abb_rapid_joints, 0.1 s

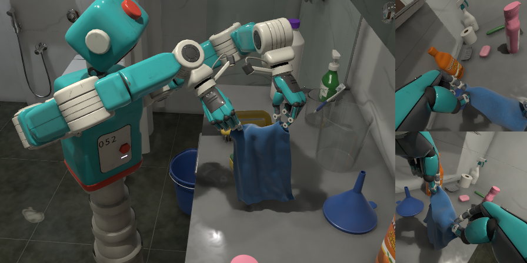R joints 130 -4 -86 80 -103 85 -56, 367 129 225, 24 50 -83, 90 -44 0, 0, tips 12 26 80, 11 35 81, 4 30 41, -6 28 37, -14 28 34. L joints 138 43 -106 70 107 -78 37, 427 178 241, -4 -25 -97, -100 -7 6, 0, tips 8 -27 80, 12 -37 81, 4 -29 42, -6 -28 37, -14 -28 34. Torso joints 324. Camera 789 -336 654, -62 53 -58, 65 76 1
T_ROB_R: MoveAbsJ [130.0,-3.5,-86.2,80.1,-103.2,84.8,-55.9], vmax, fine, tool0;
T_ROB_R: g_MoveTo 0.0;
T_ROB_R: Set_thumb [11.6,26.3,80.5];
T_ROB_R: Set_index [11.0,35.4,81.0];
T_ROB_R: Set_middle [4.3,29.9,41.1];
T_ROB_R: Set_ring [-6.3,28.2,36.7];
T_ROB_R: Set_little [-14.4,27.9,33.8];
T_ROB_L: MoveAbsJ [138.3,42.7,-105.7,70.4,106.6,-77.9,36.9], vmax, fine, tool0;
T_ROB_L: g_MoveTo 0.0;
T_ROB_L: Set_thumb [8.2,-26.6,80.0];
T_ROB_L: Set_index [11.9,-36.8,80.7];
T_ROB_L: Set_middle [4.1,-29.5,41.8];
T_ROB_L: Set_ring [-6.2,-28.0,37.0];
T_ROB_L: Set_little [-14.1,-27.8,33.9];
Set_torso [323.9];

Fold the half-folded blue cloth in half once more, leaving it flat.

T_ROB_R: MoveAbsJ [131.8,-3.9,-86.9,77.9,-101.2,83.7,-57.6], vmax, fine, tool0;
T_ROB_R: Set_thumb [11.4,35.6,76.6];
T_ROB_R: Set_index [12.3,26.4,77.0];
T_ROB_R: Set_middle [4.2,29.9,41.1];
T_ROB_R: Set_ring [-6.3,28.3,36.5];
T_ROB_R: Set_little [-14.2,28.0,33.9];
T_ROB_L: MoveAbsJ [138.7,41.2,-105.3,67.2,107.3,-79.3,35.4], vmax, fine, tool0;
T_ROB_L: Set_thumb [10.8,-33.6,77.3];
T_ROB_L: Set_index [12.7,-28.9,77.3];
T_ROB_L: Set_middle [4.1,-29.6,41.8];
T_ROB_L: Set_ring [-6.3,-27.6,37.3];
T_ROB_L: Set_little [-13.9,-27.8,34.0];
